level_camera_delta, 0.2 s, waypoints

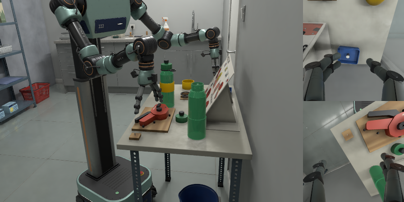R -31 373 945, 0 100 0, 61 0 80, 126, tips 0 -75 146, 12 74 147, -12 74 147. L 386 400 1516, 13 99 -3, 26 0 96, 61, tips 0 40 146, 12 -38 147, -12 -38 147. Base. Camera 536, -2 36 93, 100 5 0

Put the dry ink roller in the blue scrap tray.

R500500500 L479480511499500500531t500515500i500485500m500484500 B500500500
